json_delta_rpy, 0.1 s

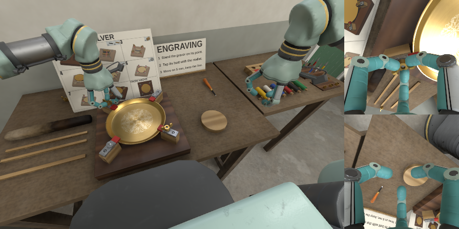R 351 -421 962, 0 1 -100, -6 100 1, 36, tips 0 -26 132, 23 13 133, -22 13 132. L 559 92 898, 0 0 -100, -50 -87 0, 14, tips 0 16 132, 7 -8 128, -18 -4 133. Base. Head -17 49. Camera 103 -26 1288, 62 -19 -76, -30 -95 0

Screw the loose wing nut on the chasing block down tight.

{"left": {"position": {"x": -0.6, "y": 0.4, "z": 0.0}, "rotation": {"roll": 0.3, "pitch": 0.4, "yaw": -7.3}, "grip": 0.00}}
